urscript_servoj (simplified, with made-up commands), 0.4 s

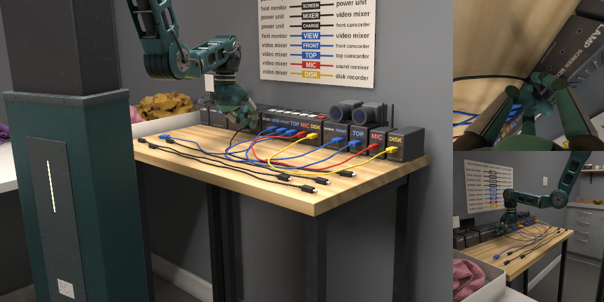R joints -3 12 87 1 -105 16, 520 6 40, 55 -13 -82, 80 -18 57, 21, tips 0 30 105, 12 7 154, -11 6 154. Torso joints 773. Base. Camera -724 -786 355, 79 55 -26, 56 -83 -5
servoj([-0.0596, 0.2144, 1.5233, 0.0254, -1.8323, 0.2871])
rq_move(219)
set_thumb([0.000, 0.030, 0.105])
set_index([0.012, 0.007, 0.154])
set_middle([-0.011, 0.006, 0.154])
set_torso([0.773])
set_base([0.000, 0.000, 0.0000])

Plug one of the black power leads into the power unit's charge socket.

servoj([-0.0563, 0.2237, 1.5130, 0.0247, -1.8281, 0.2840])
rq_move(245)
set_index([-0.003, -0.002, 0.146])
set_middle([0.003, -0.002, 0.145])
set_base([0.000, 0.000, -0.0001])
